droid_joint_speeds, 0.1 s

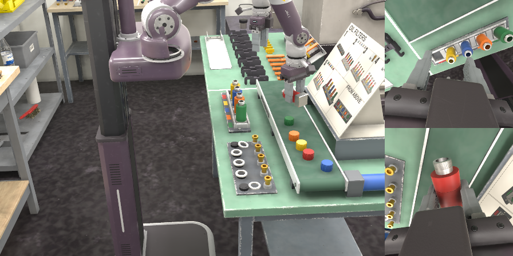R joints -12 55 11 86 0 27 -107, 508 -92 1018, 3 1 -100, 87 49 3, 39. L joints -5 30 10 113 0 28 -31, 426 159 1127, 0 0 -100, -59 -81 0, 57. Torso joints 914. Base. Camera 118 -1517 1683, 2 88 -47, 100 -4 -4

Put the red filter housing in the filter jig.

[-0.23, -0.12, 0.04, 0.07, 0.01, -0.06, 1.80, 0.69, -0.06, 0.09, -0.23, -0.42, 0.00, 0.55, -0.56, 0.40, 0.000, 0.000, 0.000, 0.00]
